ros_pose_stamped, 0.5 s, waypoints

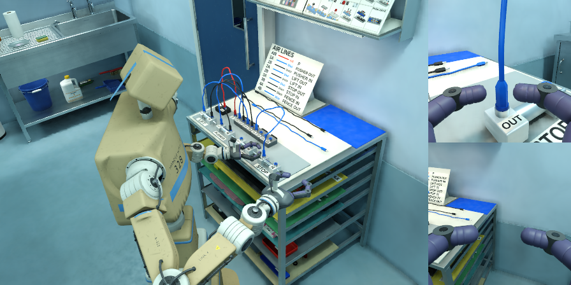R 478 -200 373, 64 76 -9, 77 -64 0, 40, tips 0 -28 130, 0 28 131. L 412 332 84, 100 -4 4, -4 -100 0, 24, tips 0 21 130, 0 -20 130. Base. Camera 309 -1078 1157, -6 81 -58, 99 0 -10
right_pose: {position: {x: 0.4785, y: -0.1995, z: 0.3732}, orientation: {x: -0.668, y: -0.313, z: -0.612, w: 0.285}}
right_gripper: {position: 0.0398}
right_thumb: {thumb_x: 0.0000, thumb_y: -0.0284, thumb_z: 0.1304}
right_index: {index_x: 0.0000, index_y: 0.0280, index_z: 0.1308}
left_pose: {position: {x: 0.4123, y: 0.3320, z: 0.0840}, orientation: {x: 0.693, y: -0.014, z: 0.721, w: 0.016}}
left_gripper: {position: 0.0245}
left_thumb: {thumb_x: 0.0000, thumb_y: 0.0208, thumb_z: 0.1297}
left_index: {index_x: 0.0000, index_y: -0.0202, index_z: 0.1305}
base: {forward: 0.0000, left: 0.0000, turn_left: 0.000}

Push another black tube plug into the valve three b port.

right_pose: {position: {x: 0.4783, y: -0.1998, z: 0.3730}, orientation: {x: -0.669, y: -0.314, z: -0.611, w: 0.285}}
right_gripper: {position: 0.0393}
left_pose: {position: {x: 0.3888, y: 0.3301, z: 0.1438}, orientation: {x: 0.660, y: -0.042, z: 0.748, w: 0.046}}
left_gripper: {position: 0.0401}
left_thumb: {thumb_x: 0.0000, thumb_y: 0.0289, thumb_z: 0.1307}
left_index: {index_x: 0.0000, index_y: -0.0282, index_z: 0.1305}
